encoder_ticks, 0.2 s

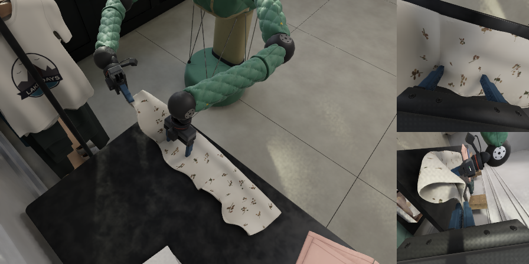R joints 79 -1 -71 53 120 -32 37, 1006 364 945, 24 95 -22, 5 22 97, 5. L joints 85 49 -75 60 80 -89 10, 987 585 851, 14 0 -99, 0 100 0, 86. Torso joints 489. Camera 1302 955 1680, -41 -36 -84, -68 74 2
2946,2036,1240,2648,3418,1678,2472,5,3011,2607,1191,2730,2956,1040,2158,86,489

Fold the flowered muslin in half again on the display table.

2910,2057,1245,2662,3428,1679,2432,0,3009,2608,1190,2732,2956,1041,2158,86,489
